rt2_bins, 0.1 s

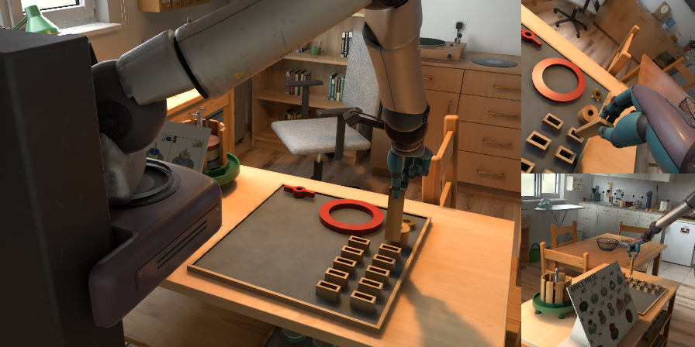R 579 -263 175, 0 0 -100, 100 0 0, 7, tips 14 36 125, 24 58 126, 6 59 125, -10 40 64, -21 39 58. Base. Camera -424 -427 651, 82 39 -41, 43 -90 1

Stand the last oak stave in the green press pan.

0 128 143 134 128 128 128 255 128 128 128 128 128 128 128 128 128 128 128 128 128 128 128 128 128 128
